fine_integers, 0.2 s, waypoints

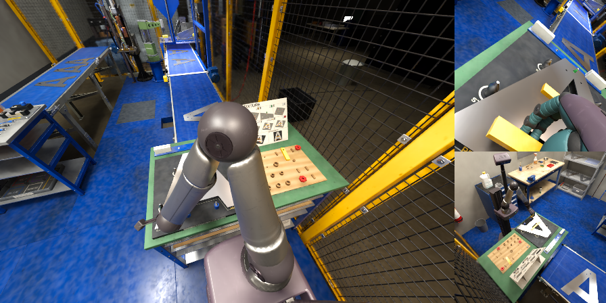R 342 261 91, 1 0 -100, 100 3 1, 20, tips 14 29 124, 24 63 125, 6 64 125, -10 43 56, -22 41 51. Base. Camera 18 132 764, 66 -20 -72, -29 -96 0
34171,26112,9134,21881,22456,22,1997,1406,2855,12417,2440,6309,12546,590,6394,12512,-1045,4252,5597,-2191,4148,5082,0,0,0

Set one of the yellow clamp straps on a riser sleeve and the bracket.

34140,26148,8222,21866,22458,36,514,1809,5906,11212,2170,4736,11976,527,4997,11909,-1067,4261,5596,-2139,4125,5100,2,0,0
